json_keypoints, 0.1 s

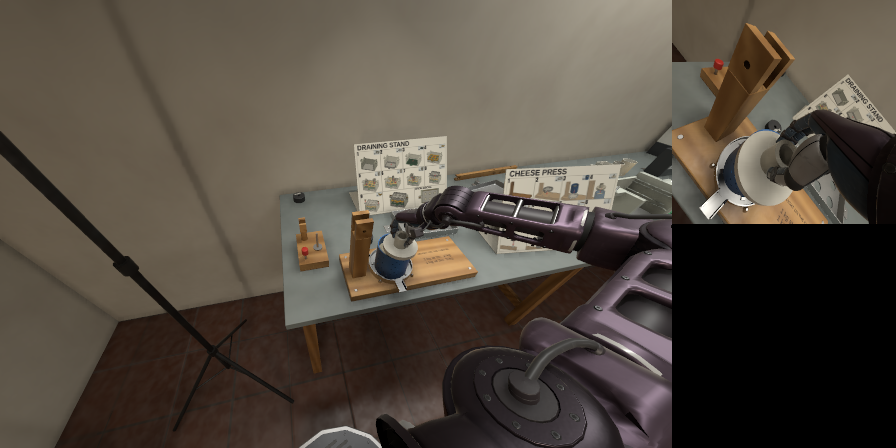R 408 -419 190, 0 0 -100, 100 -6 0, 29, tips 12 19 104, 20 59 105, 5 61 105, -8 36 47, -18 35 42. Base. Head -30 42. Camera 123 -46 636, 64 -37 -67, -50 -87 0
{"arm": {"points": [407.8, -418.5, 309.8, 383.3, -417.3, 189.8, 432.3, -420.4, 189.8], "thumb": [12.1, 18.6, 104.1], "index": [19.6, 59.5, 105.3], "middle": [5.2, 61.3, 105.3], "ring": [-8.4, 35.9, 46.7], "little": [-18.1, 35.0, 42.4]}, "base": [0.0, 0.0, 0.000], "head": [-0.525, 0.732]}

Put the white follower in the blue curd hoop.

{"arm": {"points": [426.2, -431.2, 302.3, 409.5, -430.8, 182.3, 443.5, -433.3, 182.4], "thumb": [14.0, 46.0, 95.1], "index": [18.0, 46.7, 102.1], "middle": [4.9, 46.4, 100.2], "ring": [-8.9, 35.3, 47.2], "little": [-17.7, 35.0, 42.4]}, "base": [0.1, 0.1, 0.000]}
